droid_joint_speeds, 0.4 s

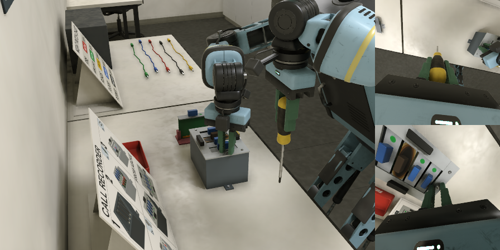R joints 104 -2 -81 78 -103 96 28, 477 83 117, 1 1 -100, -77 63 0, 15. L joints 134 61 -85 110 -73 107 -127, 435 313 312, -1 0 -100, 1 -100 0, 29. Torso joints 425. Base. Camera 794 965 702, -20 -85 -48, -97 25 -4

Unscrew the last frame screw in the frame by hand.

[0.00, 0.00, 0.00, 0.00, 0.00, 0.00, 0.00, 0.92, 0.00, 0.00, 0.00, 0.00, 0.00, 0.00, 0.00, 1.00, 0.000, 0.000, 0.000, 0.000]
